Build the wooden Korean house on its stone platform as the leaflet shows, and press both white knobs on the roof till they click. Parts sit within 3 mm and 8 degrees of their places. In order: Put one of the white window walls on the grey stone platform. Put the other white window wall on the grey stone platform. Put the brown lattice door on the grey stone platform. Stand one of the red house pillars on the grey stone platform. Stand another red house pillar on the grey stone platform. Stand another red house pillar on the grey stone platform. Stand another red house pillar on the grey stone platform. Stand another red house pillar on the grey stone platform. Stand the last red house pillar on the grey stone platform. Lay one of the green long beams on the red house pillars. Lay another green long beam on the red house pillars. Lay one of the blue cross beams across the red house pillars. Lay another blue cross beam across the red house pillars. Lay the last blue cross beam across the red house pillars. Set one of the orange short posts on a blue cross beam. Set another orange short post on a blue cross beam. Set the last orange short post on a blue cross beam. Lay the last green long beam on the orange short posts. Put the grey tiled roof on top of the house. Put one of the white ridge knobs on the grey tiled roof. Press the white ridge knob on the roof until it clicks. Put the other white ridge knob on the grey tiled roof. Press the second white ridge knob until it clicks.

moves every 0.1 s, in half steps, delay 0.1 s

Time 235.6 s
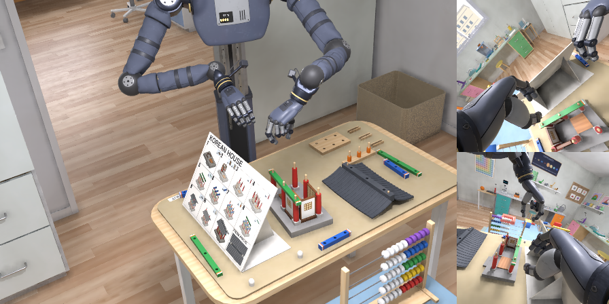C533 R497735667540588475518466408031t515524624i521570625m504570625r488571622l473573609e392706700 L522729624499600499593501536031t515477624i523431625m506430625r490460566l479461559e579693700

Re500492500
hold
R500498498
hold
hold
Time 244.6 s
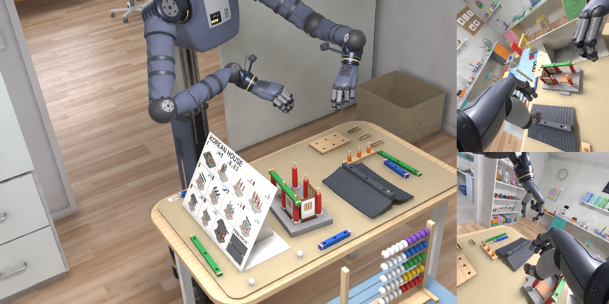C533 R530733682546588509575466444031t515524624i521570625m504570625r488571622l473573609e428703637 L576727666500600499545501589031t515477624i523431625m506430625r490460566l479461559e568691761

R500500497500500500500
hold
hold
hold
hold
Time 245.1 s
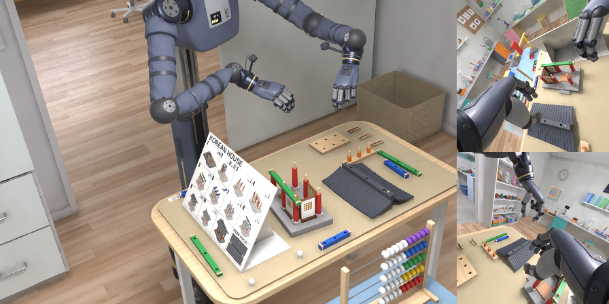C533 R530733682546588509576466444031t515524624i521570625m504570625r488571622l473573609e430703637 L577727667500600499545501589031t515477624i523431625m506430625r490460566l479461559e567691762

Rt500499500i500502501 B500500500
Rt500491501i501510502m500506501r500495498l500499500
Rt500479501i502521502m501518502r501478485l503486496
Rt500470500i502530499m502529501r502471467l506469480
Rt500472498m502529499r502476453l506468462
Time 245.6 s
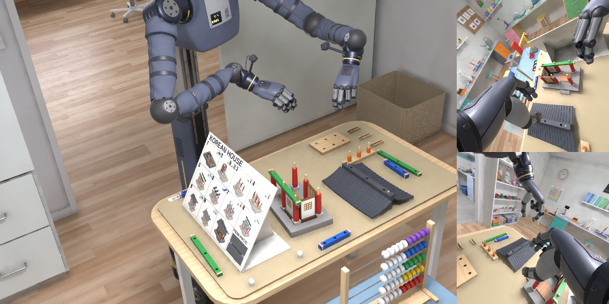C533 R531733682546588509576466444057t515511626i522585628m505581627r488556613l474564607e430703636 L577727667500600499545501589031t515477624i523431625m506430625r490460566l479461559e568691762

Ri501515497m501520498r501491460l502481459
Rr501498481
Rl500501488
Rr500500498l501500497
R496496490500500503500t500512501i500492500m500492500r500501497l501501497 L497500503499498501500
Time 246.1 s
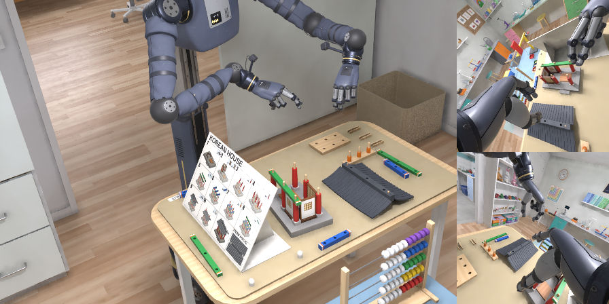C533 R530733682546588509576466444096t515488623i523604625m506606625r490539570l478538562e430703636 L577727667500600499545501589031t515477624i523431625m506430625r490460566l479461559e568691762

R489492472496502507500t500516502i500488501m500488500r500501497 L491500506497494503500
R482488450493504513500t500515501i500488500m500488500 L484500510496490504500
R475486435491506517500t500511500i500489500m500488500l500500499 L479500512494486506500
R471484425490506521500t500510500i500489500m500488500e483452460 L474500514494484506500
R467482423490506521500t500512500i500488500m500488500e483448460 L473502515494484506500
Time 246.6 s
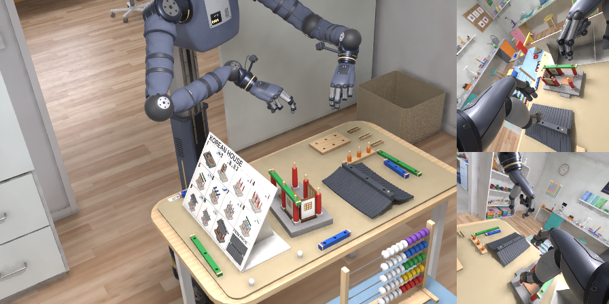C533 R526731670537593503577471443068t515506625i523588626m506591625r490540566l479539560e427698632 L573727669497600495537506593031t515477624i523431625m506430625r490460566l479461559e567693767

R465482425490508521500t500512500i500489500m500488500e481452466 L473504515494484506500
R464486429490508521500t500510500i500489500m500488500e479456473 L476504515493482507500
R463488430490504521500t500503500i500495500m500493500e473452476 L474502514493482507500
R458490429490502521500t500502500i500496500m500495500e463450477 L474504514493484507500
R454494430493494515500t500502499i500498499e445440478 L472504511493484507500
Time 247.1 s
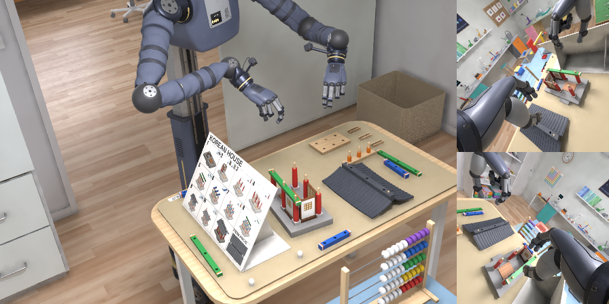C533 R515727650518598492579481441039t515519625i523573626m506574625r490540566l479539560e421684623 L566728673492599488521513597031t515477624i523431625m506430625r490460566l479461559e563699776

R448498430498484510500t501514497i500492498m500493498r500500498l500500498 L472506511494484506500
R446496430501476507500t500504499i500497499m500498499r500500499l500500499 L472504511494484506500
R447494432503474506500t501513497i500494499m500493498r500500498l500500498 L472504511493484507500
R446494433503474506500t499494501i500504501m500502501r500500501l500500501 L472506511493484507500
R443496433501474504500 L474506511494484506500
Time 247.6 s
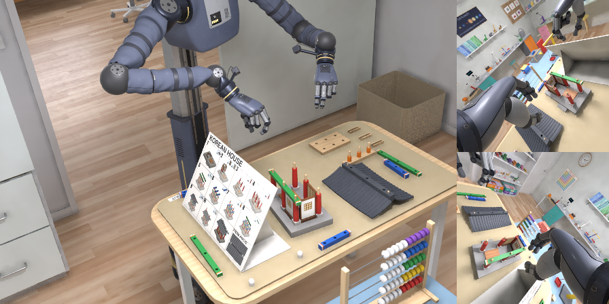C533 R500726629510599494590488459021t516531622i523567624m506567624r490540565l479539558e397661620 L557729675489597480503521598031t515477624i523431625m506430625r490460566l479461559e556706785

R441498434503476503500 L474506511494484506500
R440498439504476504500 L473508507494484506500
R438498443503474506500 L472508505494484506500
R438498446503474506500 L473508504493484507500
R441500448501476504500 L474508505493484507500
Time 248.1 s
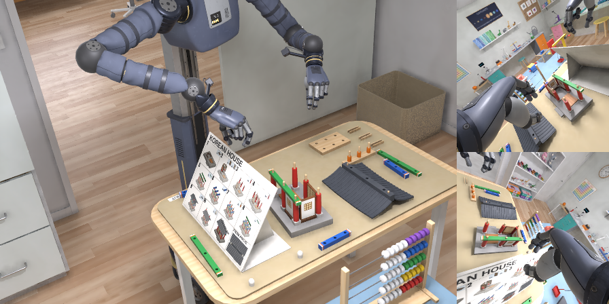C533 R485725614507600498597493479034t514522624i523572625m506571625r490540566l479539559e386648625 L551731677487595473489526596031t515477624i523431625m506430625r490460566l479461559e550710790

R445502453501476504500 L474510505494486506500
R445502456501474504500 L473510507496486504500
R443504456501470504500 L470512507494484506500
R438508454500468503500 L470512507494484506500
R438510457500468503500 L470512507494484506500
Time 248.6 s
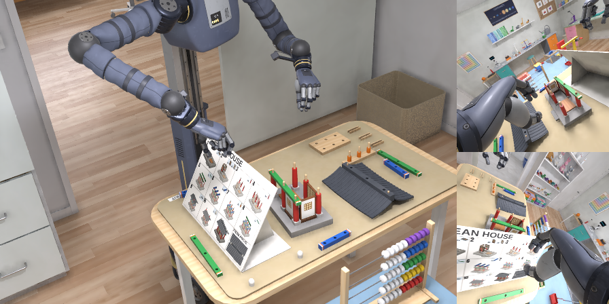C533 R467727600503600500600497506034t514522624i523572625m506571625r490540566l479539559e380642629 L543734679486593465472530591031t515477624i523431625m506430625r490460566l479461559e536717795

R438510460500468503500 L469514505493484507500
R440514464500468503500 L469518505493484507500
R438516465500468503500 L469518505494484506500
R437520467500468503500 L467518504494484506500
R438520468500470503500 L469516502494484506500
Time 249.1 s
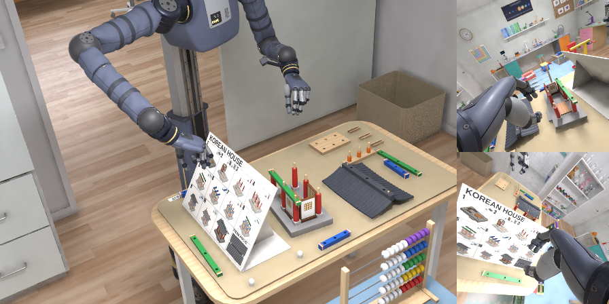C533 R452730591501600500595499531034t514522624i523572625m506571625r490540566l479539559e381643628 L535738679486590458458533585031t515477624i523431625m506430625r490460566l479461559e523721797

R452516477500476503500 L476514501496486504500
R469512486499484501500 L483508500497492503500
R487506493 L493504501499496501500
L499502501
R501498501
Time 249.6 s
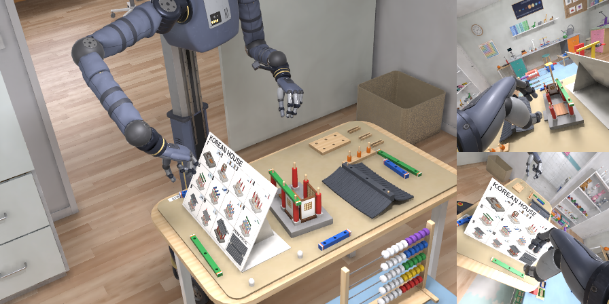C533 R443733586500600500589500546034t514522624i523572625m506571625r490540566l479539559e383646626 L531740679488588454450534580031t515477624i523431625m506430625r490460566l479461559e510723798

hold
hold
hold
hold
L499500499
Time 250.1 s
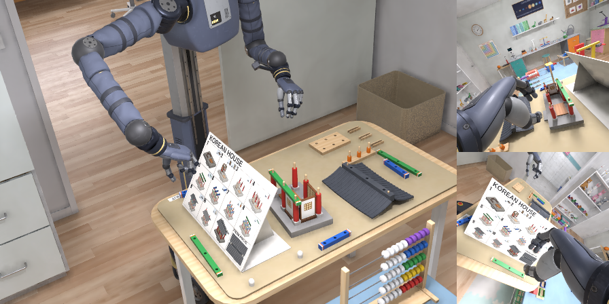C533 R443733586500600500589500546034t514522624i523572625m506571625r490540566l479539559e383646626 L530740679488588454450534580031t515477624i523431625m506430625r490460566l479461559e509723798

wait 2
R500500500
hold
R500504500 L501502501
R500512500e501512499 L501510501e501510501
R501522501e500524500 L500522500e500524500
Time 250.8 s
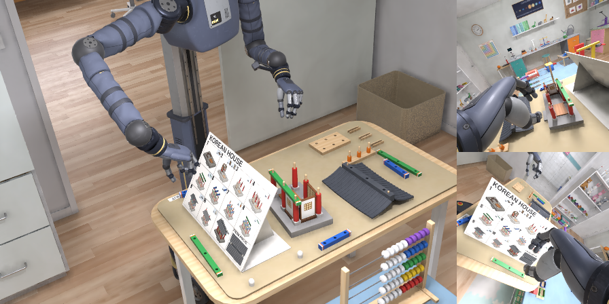C533 R443734586500600500589500546034t514522624i523572625m506571625r490540566l479539559e383646626 L530741679488588454450534580031t515477624i523431625m506430625r490460566l479461559e509724798

R501534501e500536500 L500534500e500536500
R500544500e501542499 L500544500e500540500
R500554500e506546497 L500554500e500542503
R500548500e503544497 L500550500e499542501
R500540500e500542500 L500542500e500542500
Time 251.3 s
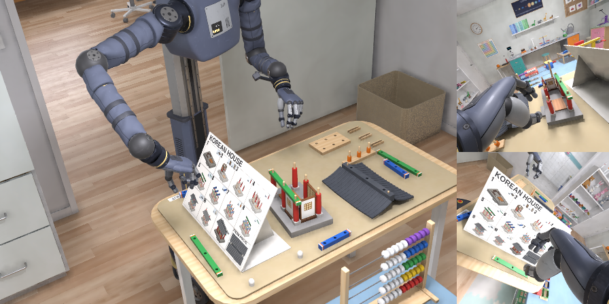C533 R443746586500600500589500546034t514522624i523572625m506571625r490540566l479539559e384658626 L530753679488588454450534580031t515477624i523431625m506430625r490460566l479461559e509735798

R499538501e500542500 L500538500e500542500
R499540501e500542500 L500540500e500542500
R500542500e501542499 L501542501e499542501
R500542500e501542499 L501542501e499542501
R501540499e500542500 L500542500e500542500
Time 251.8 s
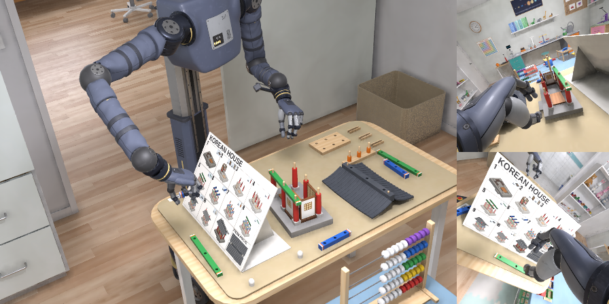C533 R443756586500600500589500546034t514522624i523572625m506571625r490540566l479539559e384667626 L530763679488588454450534580031t515477624i523431625m506430625r490460566l479461559e509744798

R500540500e500542500 L500540500e500542500
R499542501e500542500 L500542500e500542500
R500542500e500542500 L499542501e500542500
R500542500e500542500 L499542501e500542500
R500540500e500542500 L500540500e500542500
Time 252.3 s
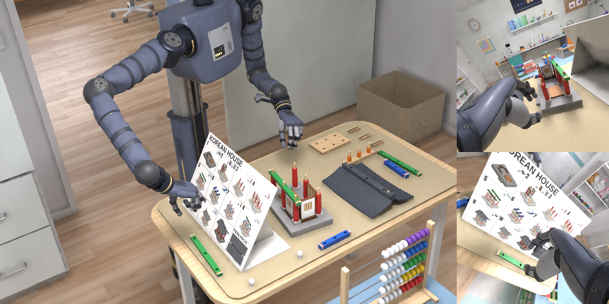C533 R443768586500600500589500546034t514522624i523572625m506571625r490540566l479539559e384678626 L530775679487588454450534580031t515477624i523431625m506430625r490460566l479461559e509755798

R500538500e499540501 L500538500e501542499
R500530500e497538503 L500530500e503542497
R501518501e497526503 L500518500e501530499
Le501512499
hold
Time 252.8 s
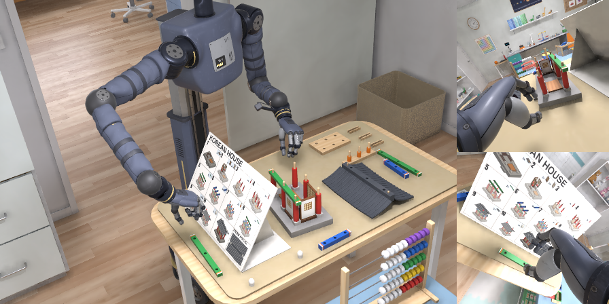C533 R443776586500600500589500546034t514522624i523572625m506571625r490540566l479539559e383688626 L530783679488588454450534580031t515477624i523431625m506430625r490460566l479461559e509766798

hold
hold
hold
R500500500
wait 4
R511512492
R523526483
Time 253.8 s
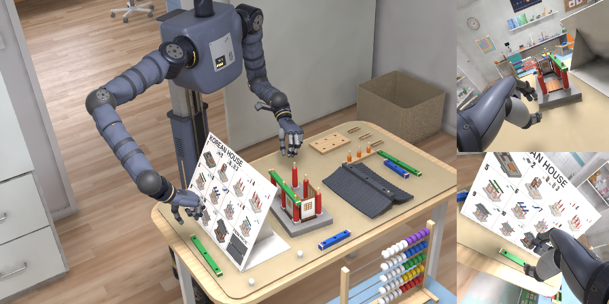C533 R443775586500600500589500546034t514522624i523572625m506571625r490540566l479539559e383688626 L530783679488588454450534580031t515477624i523431625m506430625r490460566l479461559e510766798

R531542475
R534554472
R531562475
R523566480499500501500
R514570489
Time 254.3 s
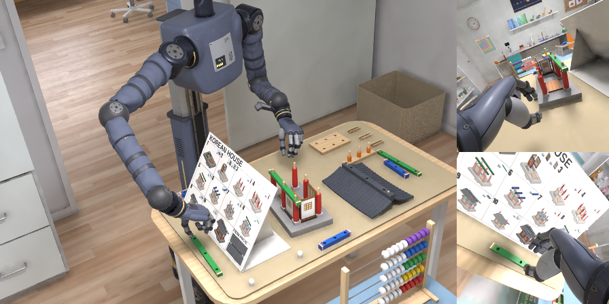C533 R450787580500600501589500546034t514522624i523572625m506571625r490540566l479539559e394698621 L530783679488588454450534580031t515477624i523431625m506430625r490460566l479461559e510766798

R507570496
R501554499
R500536500
R500528500
R501526501
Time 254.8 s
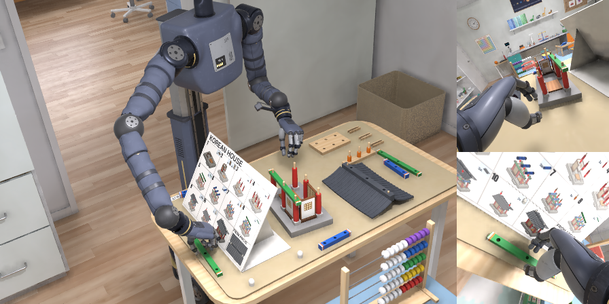C533 R452804578500600500589500546034t514522624i523572625m506571625r490540566l479539559e404710619 L530783679488588454450534580031t515477624i523431625m506430625r490460566l479461559e510766798

R500520500
R500514500
R500508500
hold
hold
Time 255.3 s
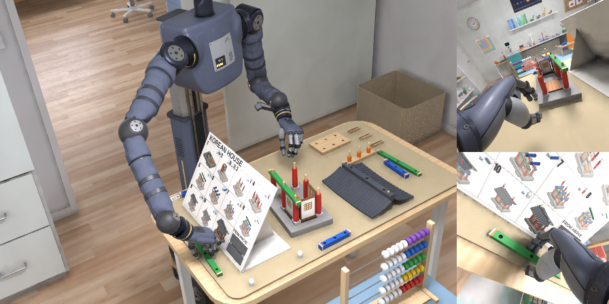C533 R452807578500600500589500546034t514522624i523571625m506571625r490540566l479539559e405712620 L530782679488588454450534580031t515477624i523431625m506430625r490460566l479461559e510766798

Rm501501501
Rt501504501i500497501m501497501
Rm500496500
Rt500505500i500496500m500495500
Rt500501500i500494500m500495500
Rm500495500
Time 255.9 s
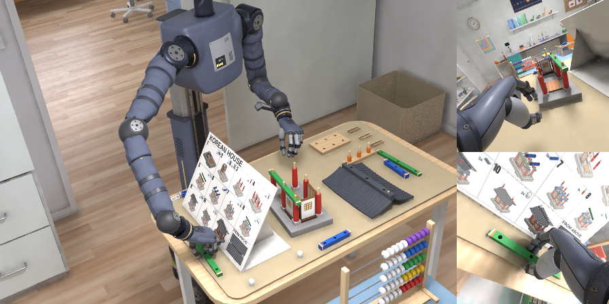C533 R453807578500600500589500546028t515525625i524569626m506566625r490540566l479539559e405712620 L530783679488588454450534580031t515477624i523431625m506430625r490460566l479461559e510766798

Ri500494500m500495500
Ri500492499m500495500
Ri500492499m500495500
Ri500493499m500495500
R497504500i500494500m500495500
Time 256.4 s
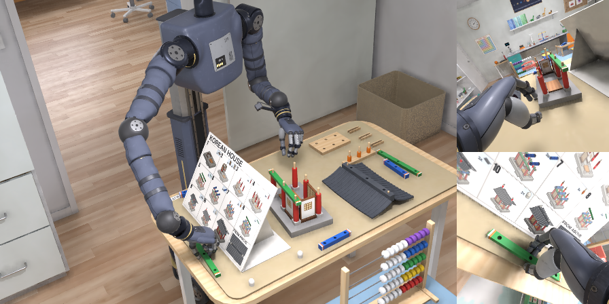C533 R453807578500600500589500546020t515525625i524561625m506559625r490540566l479539559e405712620 L530783679488588454450534580031t515477624i523431625m506430625r490460566l479461559e510766798

R497500500i500495500m500495500
R497494500i500495500m500497500
R499486501i500494500m500500499 L500500500
R501480501t500504499m500499499
R500480500t501510498i499498499m500496498r500500499
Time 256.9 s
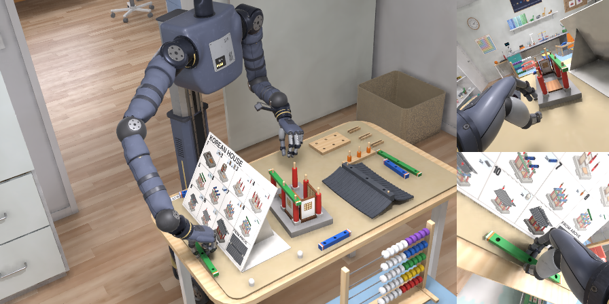C533 R452805578499600500589501546016t515524625i525555626m506555625r490540566l479539559e404711620 L530783679488588454450534580031t515477624i523431625m506430625r490460566l479461559e510766798

R501482501t501516497i498496498m499493498r500500497l500500498
R500486500t502519496i498494497m499492497l501500497
R500490500t502517496i498493497r500500497
Rt502517495i498491496m500490495r500500497l501501497
R500498500r500500497
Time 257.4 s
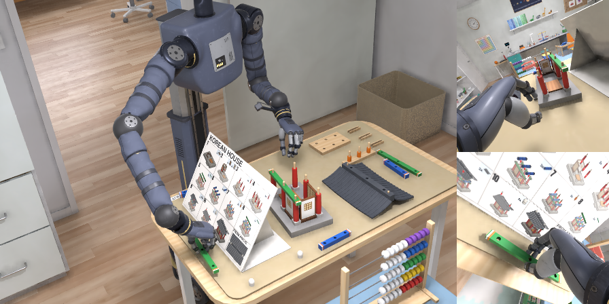C533 R452802578499600500589501546013t515527625i524555626m506555626r490540563l479539557e402708620 L530783679488588454450534580031t515477624i523431625m506430625r490460566l479461559e510766798

Rr500500497l500500498
Ri498492497m498491496r500500497l500500498
hold
Ri498493497r500501498l500501498
hold
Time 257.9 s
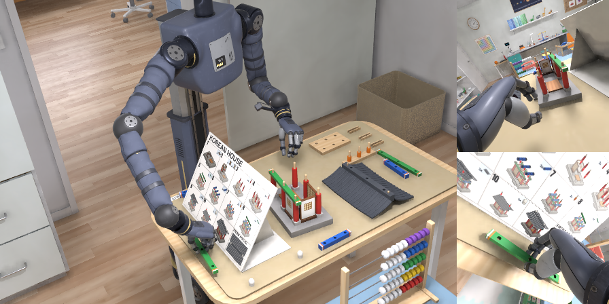C533 R452802578499600500589501546013t515527625i524555625m506554626r491540559l479540553e402708619 L530783679488588454450534580031t515477624i523431625m506430625r490460566l479461559e510766798

hold
Rt501517496i498492497r499501499l500501499
R500496500
R499478501
R497456503r500501499
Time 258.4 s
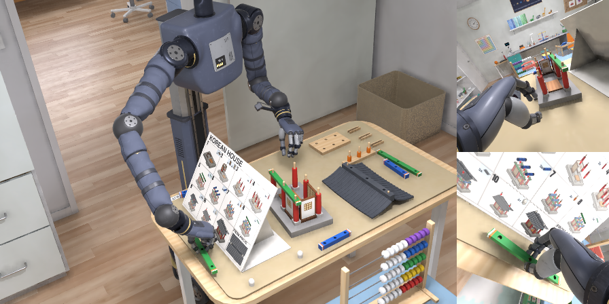C533 R452801579499600500589501546013t515527625i523555625m506554626r490541557l478541552e402708619 L530783679488588454450534580031t515477624i523431625m506430625r490460566l479461559e510766798

R496432504500502500500
R494416508
R496408510
R500408511500502500500
R503408514
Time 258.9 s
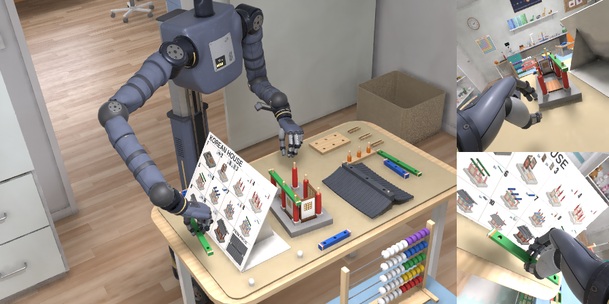C533 R451781580499600499589501545013t515527625i523555625m506554626r490542556l478542551e392697622 L530783679488588454450534580031t515477624i523431625m506430625r490460566l479461559e510766798

R505410517503502500500t500517495r500501499l500500499
R512412521503502500500
R521414521501504499500
R527416524500504500500
R532416527
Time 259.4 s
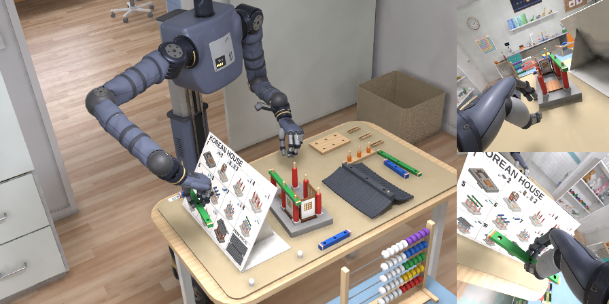C533 R455754586499600500591501542013t515527625i523555625m506554626r490543556l478542551e382686627 L530783679488588454450534580031t515477624i523431625m506430625r490460566l479461559e510766798

R538420530500502500500
R543428533
R552436536501502499500
R558444539
R566456542500502500500
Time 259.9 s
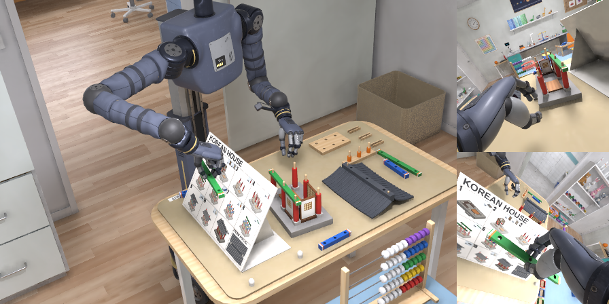C533 R468736595500600500591500541013t515527625i523555625m506554626r490543556l478542551e383685627 L530783679488588454450534580031t515477624i523431625m506430625r490460566l479461559e510766798

R572470545
R577484548
R577496548501502499500t499517496m500490495e541514474
R576500549e543512475
R576500552
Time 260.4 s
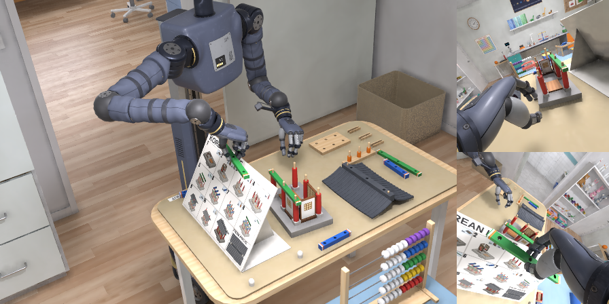C533 R486732606500600500592500539013t514526625i523555625m506554626r490543556l478542551e390688622 L530782679488588454450534580031t515477624i523431625m506430625r490460566l479461559e510765798

R577500550i499494498
R579500546500502500500
R582504541
R584508538500500497500
R584516535e575516482
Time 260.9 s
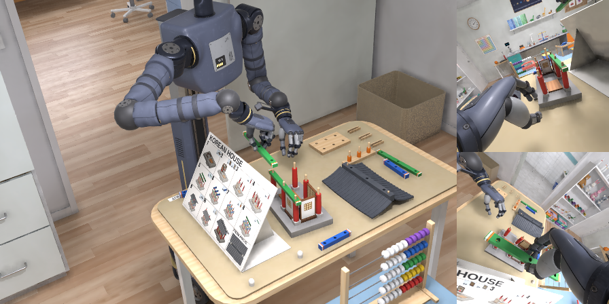C533 R507732619499600500592500538013t514526625i523554625m507554626r490543556l478542551e407694615 L530783679488588454450534580031t515477624i523431625m506430625r490460566l479461559e510766798

R583526533499498496500e574516487
R579534532499498496500t502518495e568520492
R575544531499500496500
R570552526499500496500
R566554522500498494500
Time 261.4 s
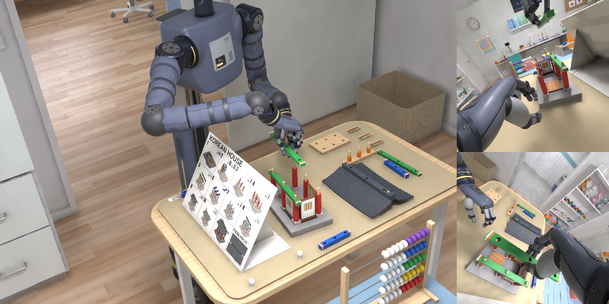C533 R531743628503600500592498539013t514526625i524554625m507554626r490543556l478542551e430701612 L530783679488588454450534580031t515477624i523431625m506430625r490460566l479461559e510765798

R551544515
R532530507
R514516503
hold
hold
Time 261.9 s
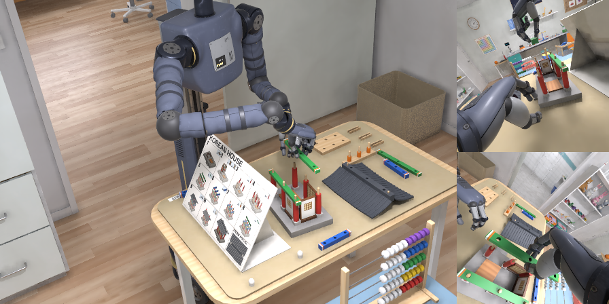C533 R539750630504600500592496540013t514526625i524554625m507554626r490543556l478542551e437705613 L530783679487588454450534580031t515477624i523431625m506430625r490460566l479461559e510765798

R500498500
R501500501
R506508503
R510520507
R514530509m498489494
R517536506
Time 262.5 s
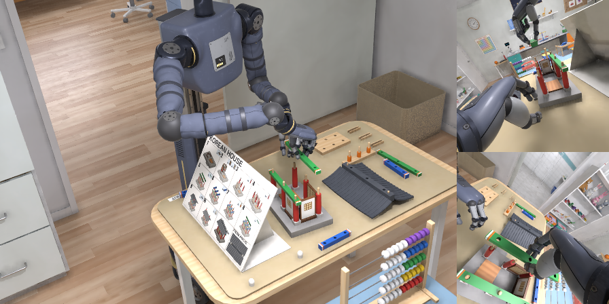C533 R540752631504600500592496540013t514526625i524554625m507554626r490543556l478542551e438706614 L530783679488588454450534580031t515477624i523431625m506430625r490460566l479461559e510765798

R516540504
R511544506
R506544503
R500544500e503512503
R499534499
